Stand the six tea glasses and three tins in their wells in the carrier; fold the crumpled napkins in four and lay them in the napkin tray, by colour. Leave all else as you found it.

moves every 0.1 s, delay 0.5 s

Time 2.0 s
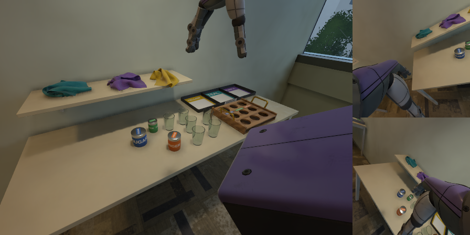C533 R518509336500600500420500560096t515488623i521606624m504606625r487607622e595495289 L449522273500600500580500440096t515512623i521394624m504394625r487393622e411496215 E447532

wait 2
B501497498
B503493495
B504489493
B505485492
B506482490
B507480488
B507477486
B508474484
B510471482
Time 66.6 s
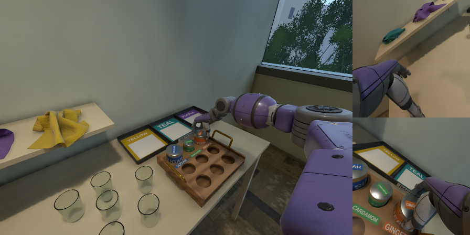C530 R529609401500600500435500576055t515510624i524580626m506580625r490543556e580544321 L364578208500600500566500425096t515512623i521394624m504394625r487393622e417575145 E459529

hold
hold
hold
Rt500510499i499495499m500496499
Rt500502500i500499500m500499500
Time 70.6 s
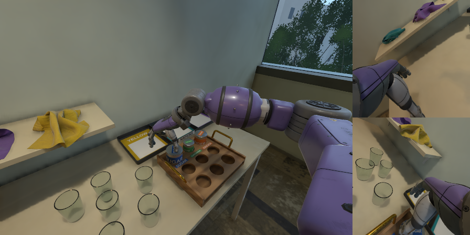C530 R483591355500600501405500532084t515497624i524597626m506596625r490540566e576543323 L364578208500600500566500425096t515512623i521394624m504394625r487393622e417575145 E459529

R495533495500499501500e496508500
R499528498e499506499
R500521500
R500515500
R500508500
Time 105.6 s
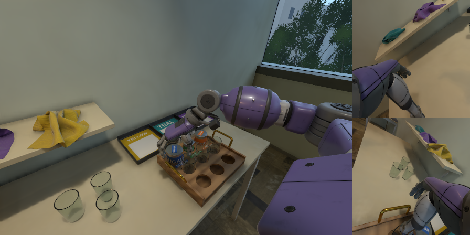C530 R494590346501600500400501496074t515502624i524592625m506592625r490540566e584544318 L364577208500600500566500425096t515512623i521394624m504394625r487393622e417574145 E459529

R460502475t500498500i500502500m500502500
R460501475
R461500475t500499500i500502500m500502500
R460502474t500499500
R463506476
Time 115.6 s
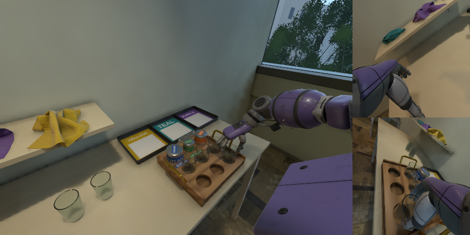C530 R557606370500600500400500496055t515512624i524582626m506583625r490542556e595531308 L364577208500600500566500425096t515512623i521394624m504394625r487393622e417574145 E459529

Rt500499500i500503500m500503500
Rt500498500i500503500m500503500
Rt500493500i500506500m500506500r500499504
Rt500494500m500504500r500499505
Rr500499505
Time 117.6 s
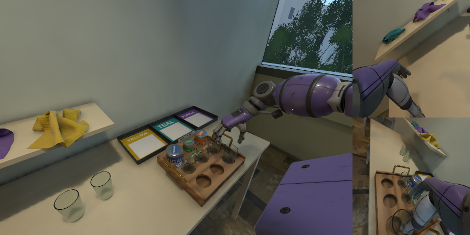C530 R547590366501600500400501504072t515503624i524590626m506591625r490540566e599523303 L364577208500600500566500425096t515512623i521394624m504394625r487393622e417574145 E459529

R457501483500504500500t500499500i500502500m500501500
R457501483500504501500t500499500
R457500483500504501500t500499500m500501500
R457500483500504501500t500499500
R457501483500504500500t500499500m500501500
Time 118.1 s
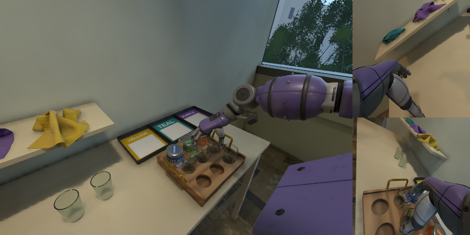C530 R526590357501600500401501511074t515502624i524591626m506591625r490540566e598523304 L364577208500600500566500425096t515512623i521394624m504394625r487393622e417574145 E459529

R458500483500504500500
R457500482500504501500t500499500i500501500m500501500
R457500484500504500500m500501500e468531518
R457501486500504500500t500499500i500502500m500501500e464529517
R456503487501504500500m500501500
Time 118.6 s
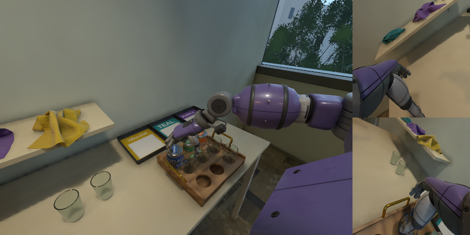C530 R502590348500600500402500519076t515501624i524593626m506592625r490540566e592533312 L364577208500600500566500425096t515512623i521394624m504394625r487393622e417574145 E459529

R457505490500504500500t500499500m500501500
R456505493500504501500m500501500
R454507495500504501500t500499500m500501500
R454508496501504500500m500501500
R455507496501504500500t500499500i500501500m500501500
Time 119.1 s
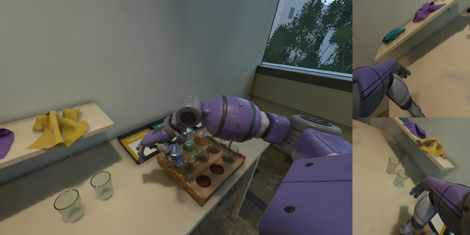C530 R476591339501600500404501527079t515500624i524595626m506594625r490540566e572555323 L364577208500600500566500425096t515512623i521394624m504394625r487393622e417574145 E459529

R455506496501504500500m500501500
R456507497500504500500m500501500
R461512497500503500500
R468517498501503501500
R482521499
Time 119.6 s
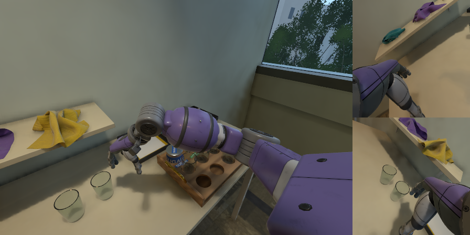C530 R454594336500600500406500534081t515498624i524595626m506595625r490540566e551565326 L364577208500600500566500425096t515512623i521394624m504394625r487393622e417574145 E459529

R495524499
R500521500
R501516500
R500508500500500500500
hold
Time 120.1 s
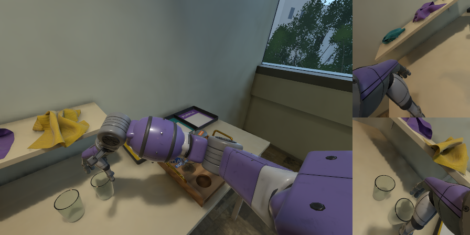C530 R433602334501600500408500540083t515498624i524596626m506596625r490540566e528571324 L364577208500600500566500425096t515512623i521394624m504394625r487393622e417574145 E459529

hold
hold
Rt500506500i500496500m500495500
Rt500511500i500491500m500489500
Rt500512500i500490500m500488500
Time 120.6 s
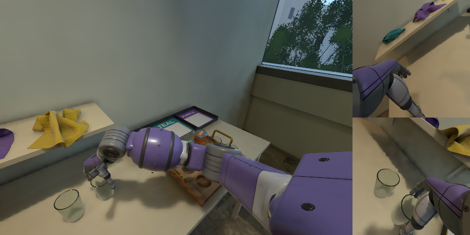C530 R432609334500600500408500540083t515498624i524596626m506596625r490540566e529574322 L364577208500600500566500425096t515512623i521394624m504394625r487393622e417575145 E459529

Rt500511500i500490500m500488500
Rt500504500i500491500m500495500
Rt500498500i500497500m500499500
Rt501500500i500501500m500499500
Rt501506499i499500499m500497499r500500499
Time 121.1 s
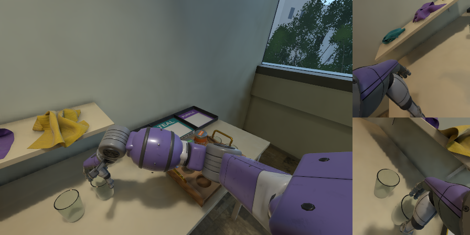C530 R432609334500600500408500540068t515506624i524589626m506588625r490540566e528574322 L364577208500600500566500425096t515512623i521394624m504394625r487393622e417575145 E459529

Rt501511499i499496499m500495499r500500497
Rt500512499i499495499m500494498
Rt500510500i500495500m500493499r500500497
Rt500512500i500494500m500492499r500500497
Rt500512499
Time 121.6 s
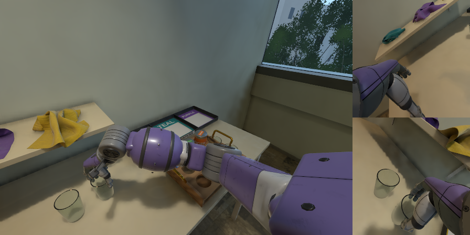C530 R432609334500600500408500540058t515509624i524582626m506582626r490540566e529574322 L364577208500600500566500425096t515512623i521394624m504394625r487393622e417575145 E459529

Rr500500497
hold
R501494500500499500500r500501497
R503484499500498500500e502490506
R510474499500497500500
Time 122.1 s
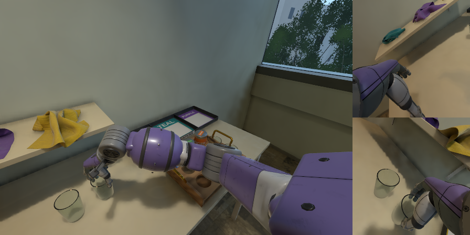C530 R432609334500600500408500540055t515511625i524581625m506581625r490540561e529574322 L364577208500600500566500425096t515512623i521394624m504394625r487393622e417575145 E459529

R520468497500496500500r500501499
R530468496500495500500
R538471495500495500500
R541475495499495500500t499512499r500501499
R541477494499495499500
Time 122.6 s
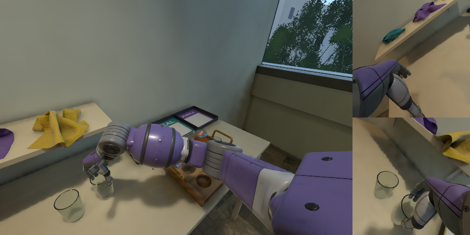C530 R434602334500600500407500537055t515511624i524581625m506581625r490541557e530570324 L364577208500600500566500425096t515512623i521394624m504394625r487393622e417574145 E459529

R543477495499495499500
R542478497499495500500
R544480500500495500500
R545486503500495499500
R547490508499495499500
